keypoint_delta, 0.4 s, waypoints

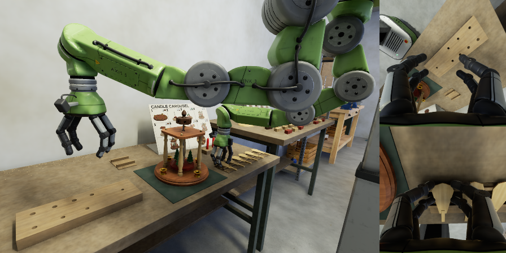R 176 380 892, 1 100 0, 74 0 67, 29, tips 19 -23 146, 18 23 146, -18 24 146, -18 -24 146. L -257 180 472, 1 100 0, -100 0 9, 63, tips 19 39 146, 18 -39 147, -18 -39 147, -18 38 146. Base. Camera 1160, 1 22 97, 100 -5 0

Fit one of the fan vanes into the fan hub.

R504411507468492513461503466t500506498i500492498m500489497r500511497 L500500500505500500496500501t500500500i500500500m500500500r500500500 B500500500
